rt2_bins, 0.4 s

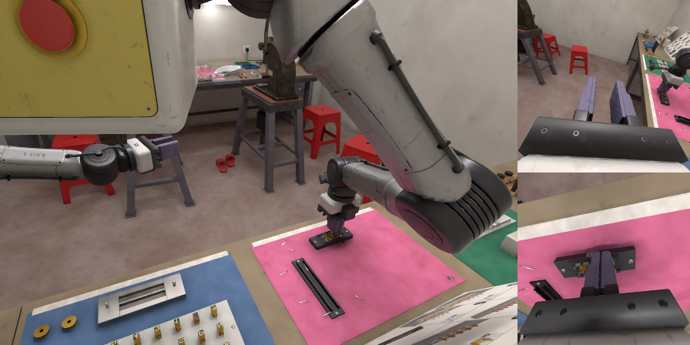R 244 -476 33, 0 0 -100, 32 -95 0, 1. L 371 -43 221, 56 -83 0, -83 -56 0, 24. Base. Camera -339 -189 554, 86 -11 -51, -10 -99 3

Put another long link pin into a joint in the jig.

0 128 128 128 128 128 128 223 128 128 128 128 128 128 191 128 128 128
